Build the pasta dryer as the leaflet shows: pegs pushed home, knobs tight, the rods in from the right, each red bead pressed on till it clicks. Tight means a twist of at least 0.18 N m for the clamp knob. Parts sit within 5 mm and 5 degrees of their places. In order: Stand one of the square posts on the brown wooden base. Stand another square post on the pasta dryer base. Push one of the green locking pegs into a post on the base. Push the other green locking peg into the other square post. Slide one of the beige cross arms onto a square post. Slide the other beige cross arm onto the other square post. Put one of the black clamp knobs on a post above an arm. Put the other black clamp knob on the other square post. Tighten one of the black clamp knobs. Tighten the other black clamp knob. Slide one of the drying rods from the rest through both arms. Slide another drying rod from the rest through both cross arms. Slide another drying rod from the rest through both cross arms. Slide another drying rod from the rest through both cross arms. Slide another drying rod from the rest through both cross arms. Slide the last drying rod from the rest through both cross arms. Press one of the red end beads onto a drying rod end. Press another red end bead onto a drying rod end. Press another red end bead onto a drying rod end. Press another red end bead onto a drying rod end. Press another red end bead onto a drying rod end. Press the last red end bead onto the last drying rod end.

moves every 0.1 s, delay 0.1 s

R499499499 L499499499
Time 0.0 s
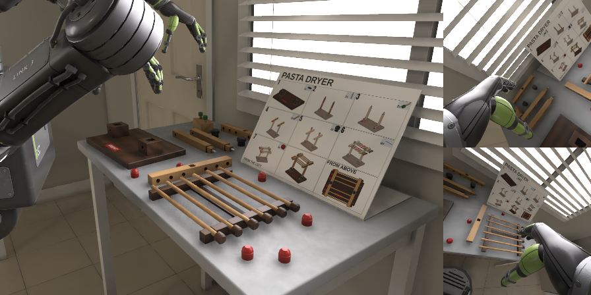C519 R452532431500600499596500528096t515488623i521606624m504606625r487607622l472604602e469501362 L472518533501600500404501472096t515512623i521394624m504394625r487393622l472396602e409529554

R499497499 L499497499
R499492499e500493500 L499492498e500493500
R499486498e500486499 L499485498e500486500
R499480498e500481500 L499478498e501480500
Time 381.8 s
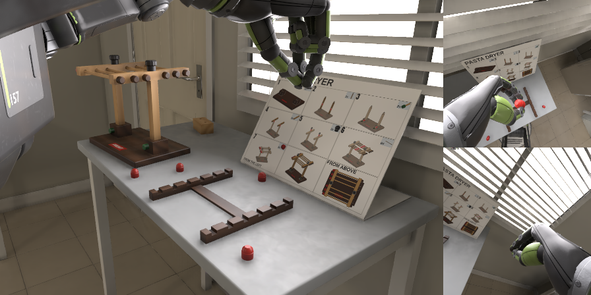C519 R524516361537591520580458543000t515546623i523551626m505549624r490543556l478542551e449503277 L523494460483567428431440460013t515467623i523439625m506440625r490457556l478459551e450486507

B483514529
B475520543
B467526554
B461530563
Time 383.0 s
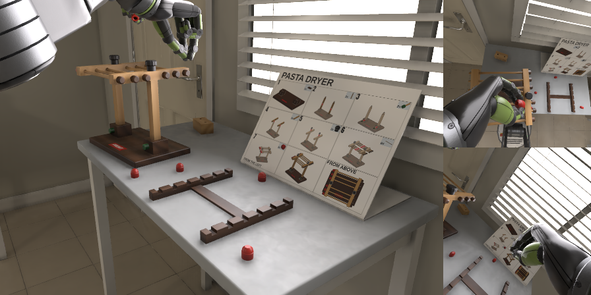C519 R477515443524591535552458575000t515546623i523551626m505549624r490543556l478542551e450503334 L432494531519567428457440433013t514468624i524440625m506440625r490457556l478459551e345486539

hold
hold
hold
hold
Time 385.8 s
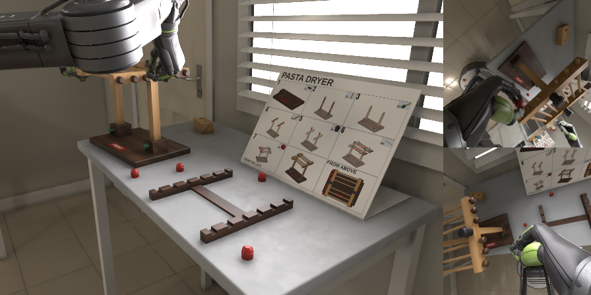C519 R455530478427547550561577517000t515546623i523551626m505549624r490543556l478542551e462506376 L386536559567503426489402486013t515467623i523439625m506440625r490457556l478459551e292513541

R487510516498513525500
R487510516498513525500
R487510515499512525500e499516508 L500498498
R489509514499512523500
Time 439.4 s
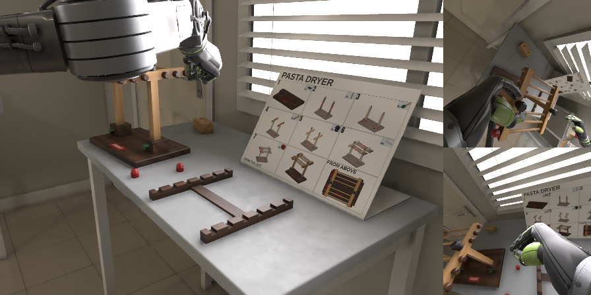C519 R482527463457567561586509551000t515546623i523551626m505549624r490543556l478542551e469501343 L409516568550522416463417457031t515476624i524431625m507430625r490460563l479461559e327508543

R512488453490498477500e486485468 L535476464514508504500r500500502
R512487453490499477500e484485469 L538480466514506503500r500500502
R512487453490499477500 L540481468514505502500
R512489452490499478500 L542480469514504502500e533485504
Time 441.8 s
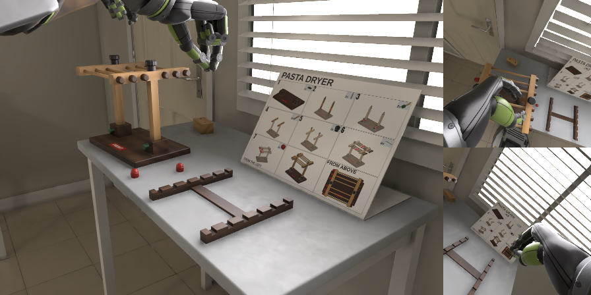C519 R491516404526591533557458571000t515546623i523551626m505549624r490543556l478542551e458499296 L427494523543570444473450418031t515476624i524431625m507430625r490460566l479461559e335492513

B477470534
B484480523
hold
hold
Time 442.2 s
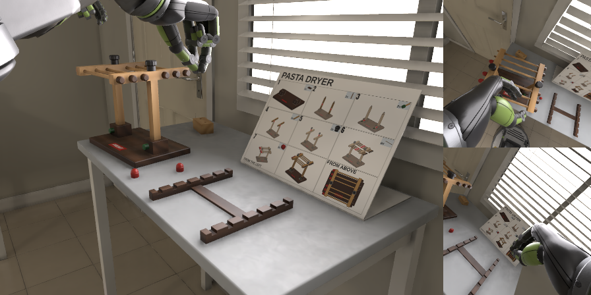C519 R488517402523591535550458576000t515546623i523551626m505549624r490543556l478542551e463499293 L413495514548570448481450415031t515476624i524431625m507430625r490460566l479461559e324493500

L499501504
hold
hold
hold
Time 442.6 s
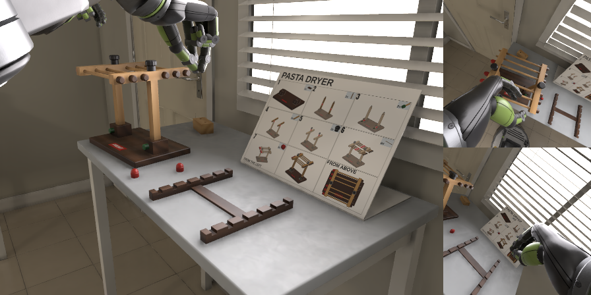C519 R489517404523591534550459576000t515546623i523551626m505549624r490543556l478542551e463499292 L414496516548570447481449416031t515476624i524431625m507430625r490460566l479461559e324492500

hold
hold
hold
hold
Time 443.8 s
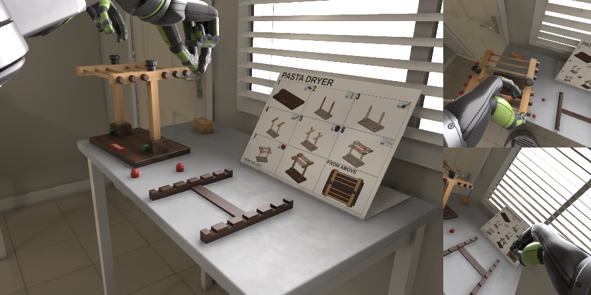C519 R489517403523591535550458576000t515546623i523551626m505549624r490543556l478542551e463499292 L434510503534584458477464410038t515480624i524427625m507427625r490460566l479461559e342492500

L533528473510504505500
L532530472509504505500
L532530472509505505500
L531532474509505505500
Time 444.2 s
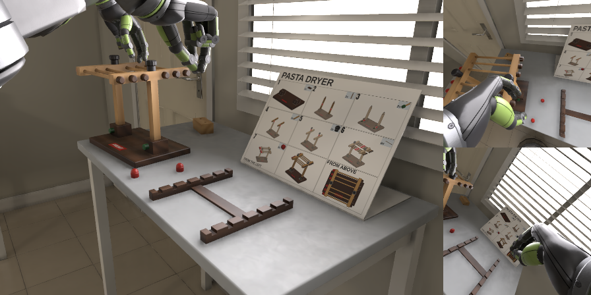C519 R488517403523591535550458576000t515546623i523551626m505549624r490543556l478542551e463499292 L448523492524592469474475407038t515480624i524427625m507427625r490460566l479461559e358492496

L529536477509504505500
L526539480508504505500
L524543484508504505500e532512484
L521544490508504504500e527513485
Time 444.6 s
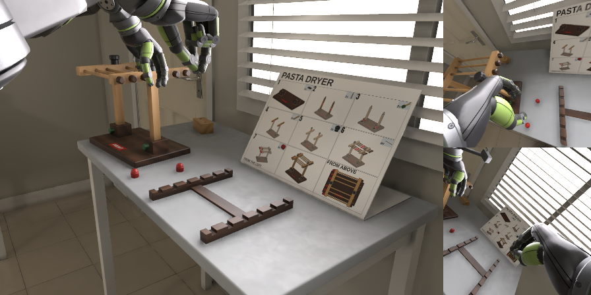C519 R489517403523591535550458576000t515546623i523551626m505549624r490543556l478542551e463499292 L461540483514597480469485406038t515480624i524427625m507427625r490460566l479461559e374497489

L516546496508504504500
L512549501508504504500
L509550506507504503500
L507549509506503503500
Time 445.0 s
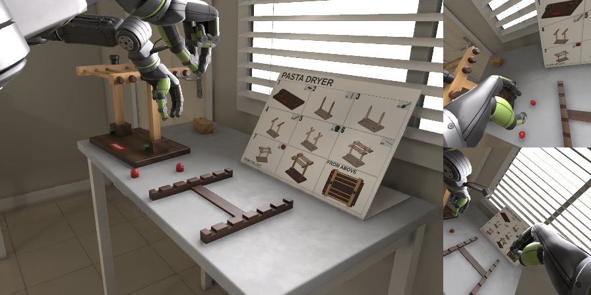C519 R489517403523591535550458576000t515546623i523551626m505549624r490543556l478542551e463499292 L469561482506599491464494407038t515480624i524427625m507427625r490460566l479461559e382506484

L505547510506503503500e513522489
L504542509506503502500
L502531507504502502500
L501521505502501501500
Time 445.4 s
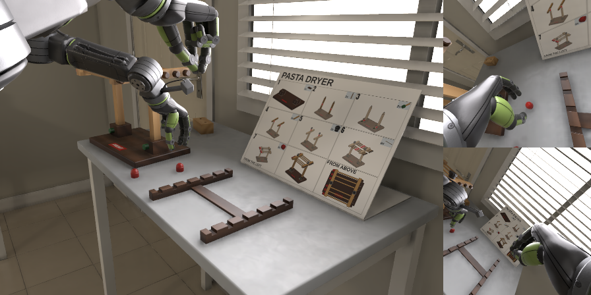C519 R489517403523591535550458576000t515546623i523551626m505549624r490543556l478542551e463499292 L471581486501600499459500409038t515480624i524427625m507427625r490460566l479461559e387515480

R498498500 L500510503
L499502501501500500500
hold
hold
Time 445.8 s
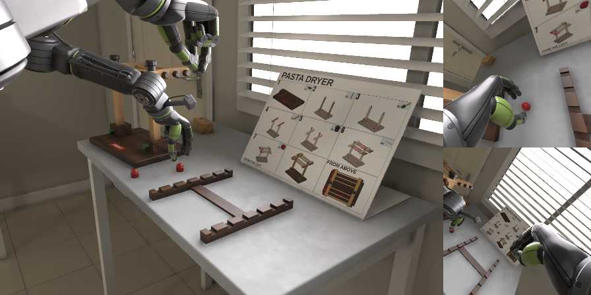C519 R489517403523591535550458576000t515546623i523551626m505549624r490543556l478542551e463499292 L472585488500600501459501409038t515480624i524427625m507427625r490460566l479461559e388517479

hold
L498499500
L498500500
L498505501
L498510501500500499500
L498513501
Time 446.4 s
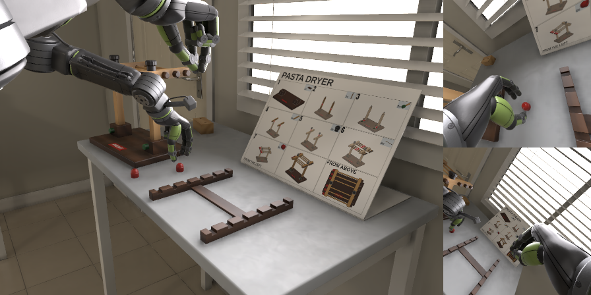C519 R489517403523591535550458576000t515546623i523551626m505549624r490543556l478542551e463499292 L472587488500600501459501409038t515480624i524427625m507427625r490460566l479461559e388519479

L498514501
L499513500
L499511500
L499505500
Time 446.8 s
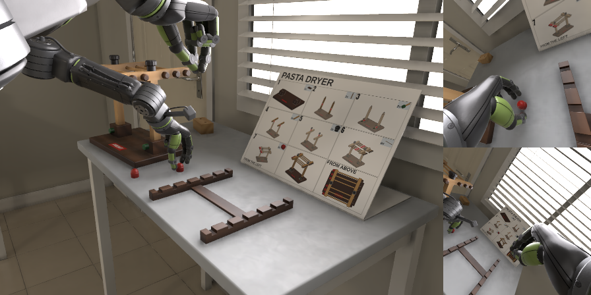C519 R489517403523591535550458576000t515546623i523551626m505549624r490543556l478542551e463499292 L472593488501600501459501409038t515480624i524427625m507427625r490460566l479461559e388522477

hold
L498499500
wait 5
L498499501
hold
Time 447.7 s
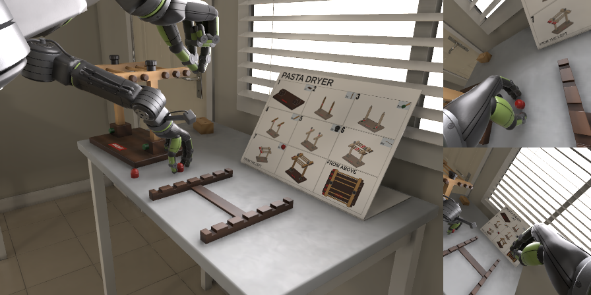C519 R489517403523591535550458576000t515546623i523551626m505549624r490543556l478542551e463499292 L472594488501600501459501409038t515480624i524427625m507427625r490460566l479461559e388523477

L498499501
hold
hold
Lt500494500i500505500m500506500
Lt500488500i500511500m500512500
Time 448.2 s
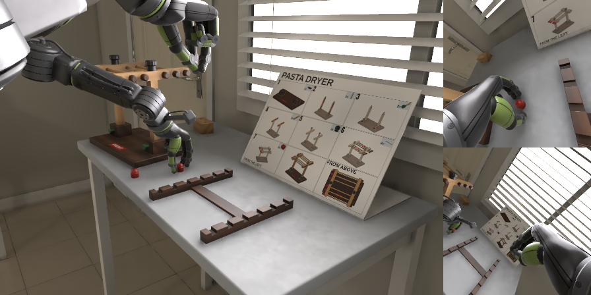C519 R489517403523591535550458576000t515546623i523551626m505549624r490543556l478542551e463499292 L472594488501600501459501409035t515479624i524428625m507428625r490460566l479461559e388523478

Lt500489500i500511500m500512500
Lt500491500i500505500m500505500
Lt500498500i500505500m500504500
Lt500496498i499503499m499503498r500500499
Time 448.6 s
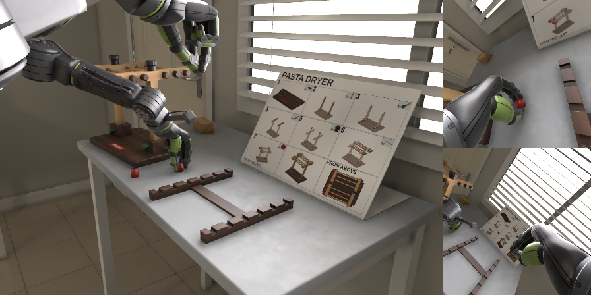C519 R489517403523591535550458576000t515546623i523551626m505549624r490543556l478542551e463499292 L472594488501600501459501409016t515469625i524437626m507438626r490460566l479461559e388523478

Lt501489496i499507498m499507497r500500497l500500498
Lt502482494i499508497m499508496l501500497
L498497500i499508497r500500497
R500500500 L498489500t501483494i498509497m500509496r500500497l501499498e500492501
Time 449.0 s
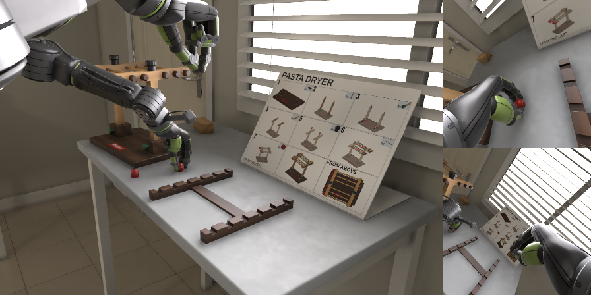C519 R489517403523591535550458576000t515546623i523551626m505549624r490543556l478542551e463499292 L472594488501600501459501409012t516467623i524440625m506440625r490460563l479461557e388522478

R501501499 L499478500r500500497l501500498e501486502
L499466501498499499500i499507498r500500497l500500498e497482506
L498459501496498498500t500484495r500500497l500500498e493481509
L498452501491497496500e488479512
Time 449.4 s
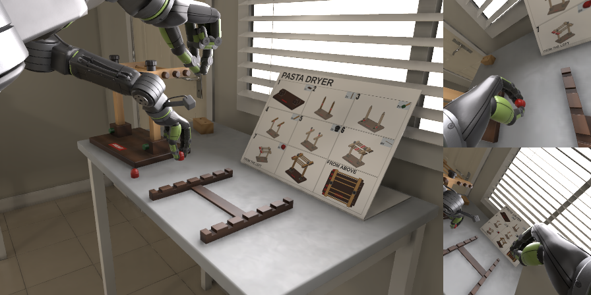C519 R489518403523591535550458576000t515546623i523551626m505549624r490543556l478542551e462500292 L472581488502600498460500408011t516466623i524441625m506440625r490460559l479460554e386515481

L497447502485496494500m499510496r500499498l500499498e486478514
L497445503483495493500e484479513
L498444503482494493500e485480510
L497446502482494493500r499499499l500499499
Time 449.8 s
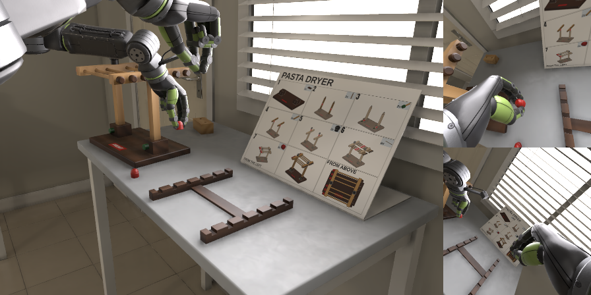C519 R489518403523591535550458576000t515546623i523551626m505549624r490543556l478542551e463499292 L471558488513596475466481408011t516466623i524441625m505440625r491459557l479459552e379505487

L497445502482494492500
L497445502482494492500
L497446503482494493500t499485495r500498499l500500499
L497449502483495493500
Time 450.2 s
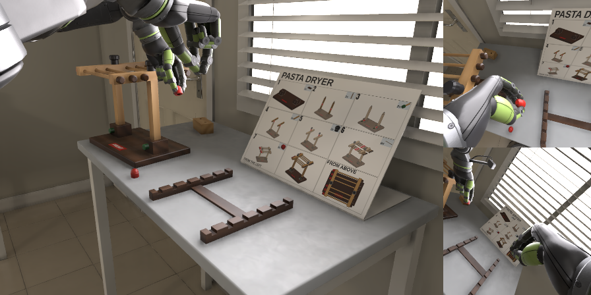C519 R489518403523591535550458576000t515546623i523551626m505549624r490543556l478542551e462499292 L471534488527584453471460413011t516466623i524441625m505440625r490458556l478458551e374500489

L497453502484495493500e496487500
L497465501488496495500e498489499
L498475501492497496500e500493499
L498487500496499498500
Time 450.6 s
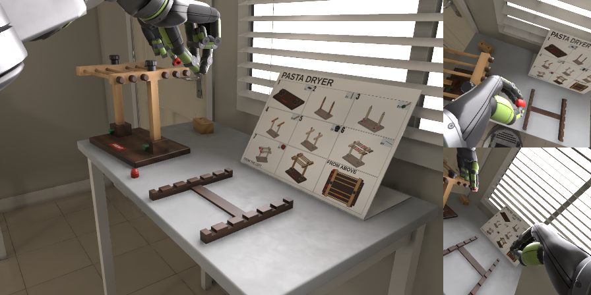C519 R489517403523591535550458576000t515546623i523551626m505549624r490543556l478542551e462499292 L471518488537571440472447420011t515466623i524441625m505440625r490457556l478458551e373495489

hold
L499499500
hold
hold
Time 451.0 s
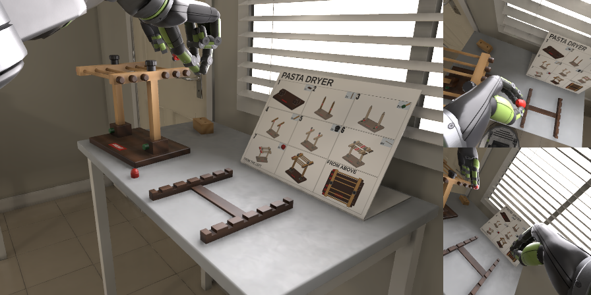C519 R489518403523591535550458576000t515546623i523551626m505549624r490543556l478542551e462499292 L471517488537570439472446420011t515466623i524441625m505440625r490457556l478458551e373495489

hold
hold
R498498501
R497498501
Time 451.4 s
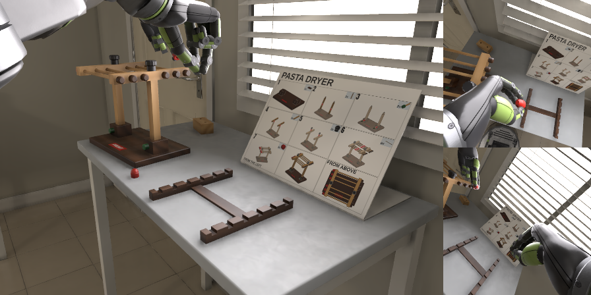C519 R489518403523591535550458576000t515546623i523551626m505549624r490543556l478542551e463499292 L471517488537571439472446420011t514467624i524440625m505440625r490457556l478458551e373495489

hold
hold
hold
B502502500
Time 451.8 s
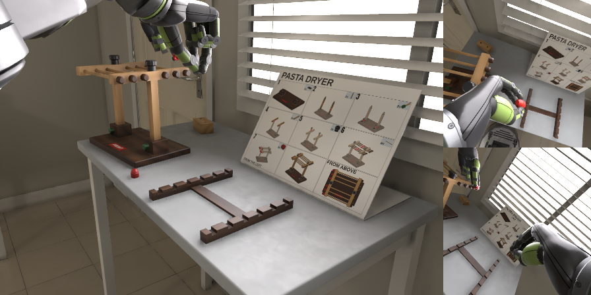C519 R489517403523591535550458576000t515546623i523551626m505549624r490543556l478542551e463499292 L471517488537571439472446420012t514467624i524439625m505440625r490457556l478458551e373495489

Li498509497m501509496 B508508500
R499499502 B517516500
B526525500
B534533500
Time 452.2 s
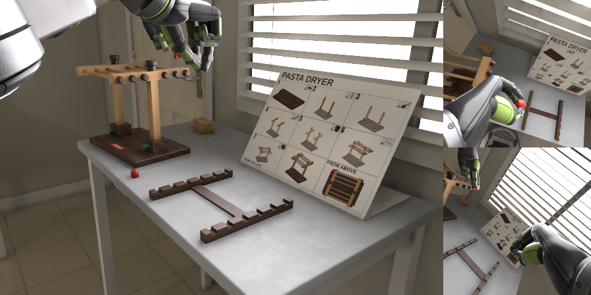C519 R490517411523591535550458575000t515546623i523551626m505548624r490543556l478542551e465499302 L472516495537571440472447420012t514467624i524439625m506440625r490457556l478458551e374495498

B540539500
B544543500
B545544501
B544542500
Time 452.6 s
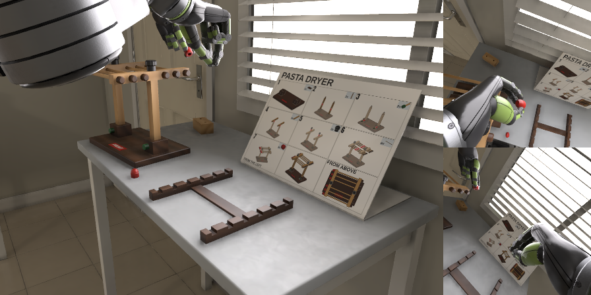C519 R495518439523591535550459576000t515546623i523551626m505549624r490543556l478542551e469499327 L477517524537570439472446421012t514467624i525439625m506440625r490457556l478458551e379495524

Lm500508497 B541539500
B536535500
B530529500
B521521500
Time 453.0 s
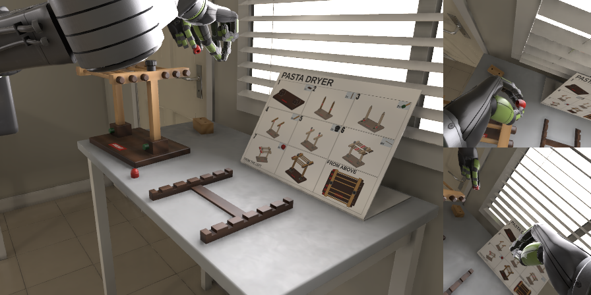C519 R499517460523591535550459576000t515546623i523551626m505549624r490543556l478542551e472499348 L481517545537570439472446421012t514467624i525439625m507440625r490457556l478458551e382495546

Lt502485495 B512511500
hold
hold
Li497509497
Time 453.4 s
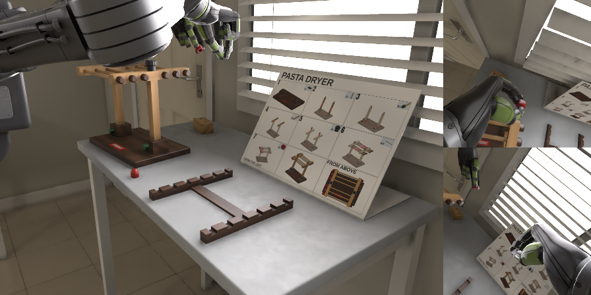C519 R499517463523591535550458576000t515546623i523551626m505549624r490543556l478542551e473499352 L481517548537570439472446420012t515467624i525439625m507440625r490457556l478458551e383495550

hold
hold
hold
hold
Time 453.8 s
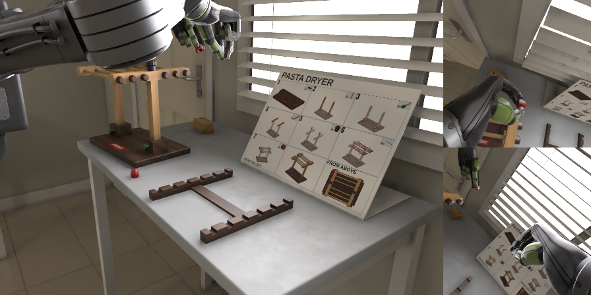C519 R500518464523591535550458576000t515546623i523551626m505549624r490543556l478542551e473499353 L482517549537570439472446420013t515467624i524439625m507440625r490457556l478458551e383495550

hold
hold
hold
R494497506501502504500 L489499505498499499500
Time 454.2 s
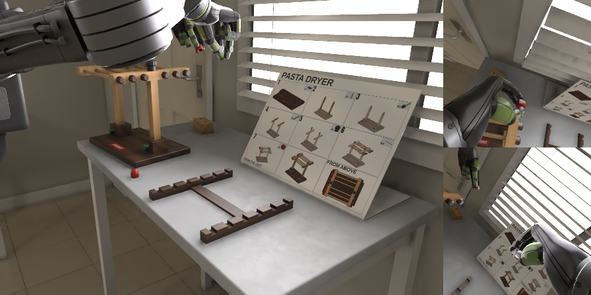C519 R499517463523591535550458576000t515546623i523551626m505548624r490543556l478542551e473499353 L482517548537571440472446420013t515467624i524439625m507440625r490457556l478458551e383495550

R488495513503504509500 L479499511496499498500
R480491521506507515500 L465498519493498497500
R475489526507510519500 L455497523491497496500
R472489530508511522500 L450497525490497496500
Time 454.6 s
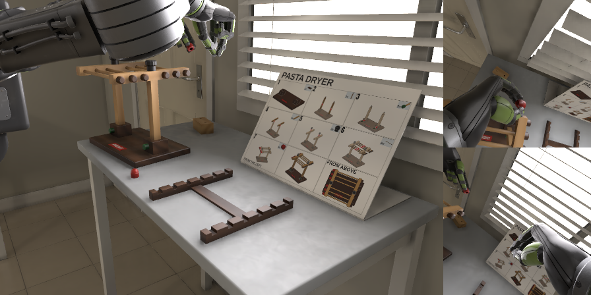C519 R492515472507591540566465567000t515546623i523551626m505549624r490543556l478542551e477496360 L469516555542563435472440425013t515467624i524439625m507440625r490457556l478458551e369499557

R471490531509511524500 L449497525489497495500e452512515
R474493530510511525500 L450497525489497495500e453511511
R477497529510510526500 L450497525490497496500e455510507
R480502528510508526500 L450498524490497496500
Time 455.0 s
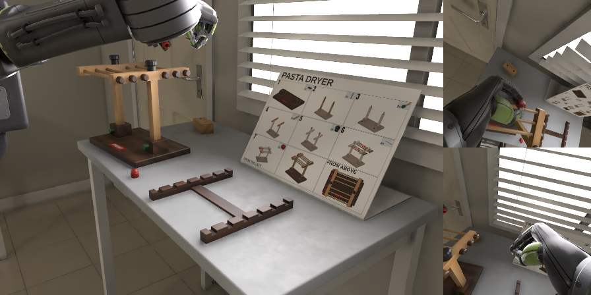C519 R480512485482583553585486551000t515546623i523551626m505548624r490543556l478542551e481493373 L447515566549549428471431434013t515467624i524439625m507440625r490457556l478458551e348504562

R483506527510506526500 L450500524489496495500
R487511526511505527500e505511517 L451507524487496495500
R490515525511504526500 L453515523486496494500
R493520524511502526500 L457525521485494493500
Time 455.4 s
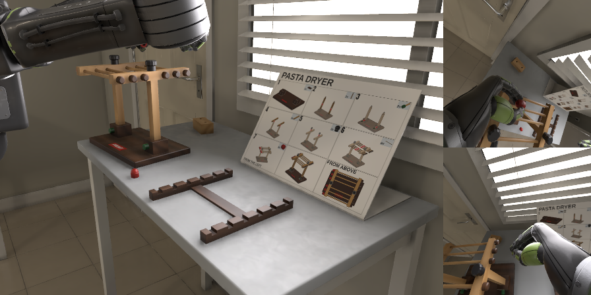C519 R473516498457561566588514544000t515546623i523551626m505548624r490543556l478542551e484498380 L427518577557530424469422446013t515467624i524439625m507440625r490457556l478458551e329511562

R496524524512501526500 L462531520484493493500
R500529522513500526500 L467537517484494493500
R502532521513499525500 L473536513486494493500e477506492
R503532519513498524500 L487524501490495496500
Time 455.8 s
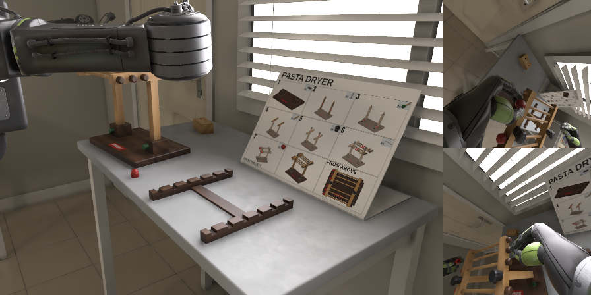C519 R471526510439528574578539549000t515546623i523551626m505548624r490543556l478542551e486512385 L412533585567505426465415462013t515467624i524439625m507440625r490457556l478458551e315515558

R503530516512497521500 L501511491495498498500
R503524511509498516500 L505504490498500499500
R503515507506499510500
R501506503503500505500
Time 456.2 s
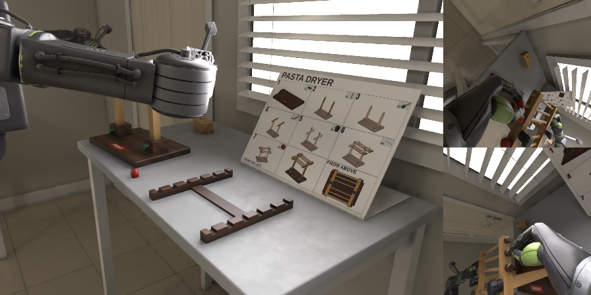C519 R472536516433501574565550558000t515546623i523551626m505548624r490543556l478542551e484526389 L413536583568500427463414465013t515467624i523439625m507440625r490457556l478458551e313516557

hold
R499499498
L500498498
hold
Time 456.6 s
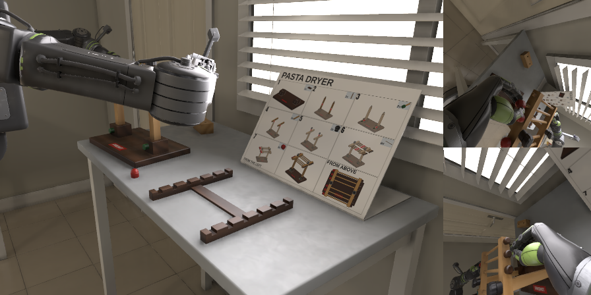C519 R472536516433500574564551558000t515546623i523551626m505548624r490543556l478542551e484526389 L413536583568500427463414465013t515467624i523439625m507440625r490457556l478458551e313516557

hold
hold
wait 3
R500499498 L501499497
hold
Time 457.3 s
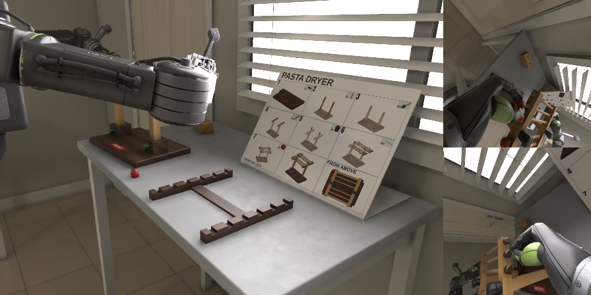C519 R472536516433500574564551558000t515546623i523551626m505548624r490543556l478542551e484526389 L413536583568500427463414465013t515467624i523439625m507440625r490457556l478458551e313516557

hold
hold
R496499503 L503499495
R492498507 L506499493
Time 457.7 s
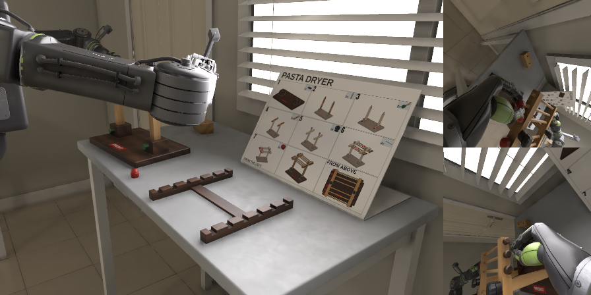C519 R473536516433500574564551558000t515546623i523551626m505548624r490543556l478542551e484526390 L413536583568500427464414465013t515467624i523439625m507440625r490457556l478458551e313516557

R494498505 L507500492
L507500492
L506499493
L505499493
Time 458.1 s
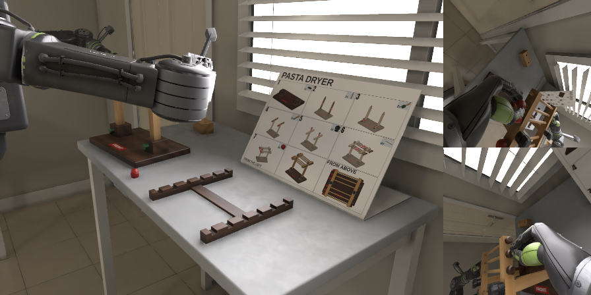C519 R471536518433500574564551558000t515546623i523551626m505548624r490543556l478542551e485526391 L416536580568500427463414466013t515467624i523439625m507440625r490457556l478458551e314516557

L504499494
L503499494
hold
hold
